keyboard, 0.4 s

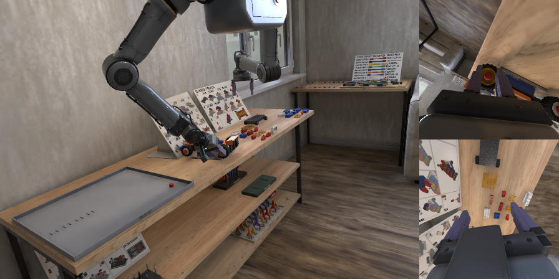R 172 266 1766, 0 100 0, 95 0 -30, 94. L -4 438 1230, 50 67 55, -86 31 40, 31. Base. Camera 1250, -3 29 96, 99 11 0

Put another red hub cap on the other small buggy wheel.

L> a7 r10 s5
